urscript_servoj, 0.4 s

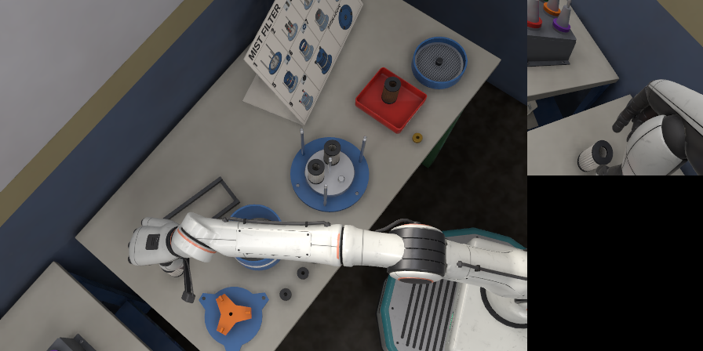R joints -11 50 46 -16 55 -13, 884 186 982, 0 0 -100, 98 17 0, 38, tips 21 25 177, 21 107 178, 9 62 105, -14 57 93, -31 56 84. Torso joints 461. Camera 474 298 2308, 18 -27 -95, -95 -29 -9
servoj([-0.2002, 0.8757, 0.7978, -0.2747, 0.9587, -0.2208])
rq_move(184)
set_thumb([0.021, 0.025, 0.177])
set_index([0.021, 0.107, 0.178])
set_middle([0.009, 0.062, 0.105])
set_ring([-0.014, 0.057, 0.093])
set_little([-0.031, 0.056, 0.084])
set_torso([0.461])

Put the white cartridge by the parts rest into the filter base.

servoj([-0.1972, 0.8727, 0.8025, -0.2720, 0.9547, -0.2227])
set_little([-0.030, 0.056, 0.084])
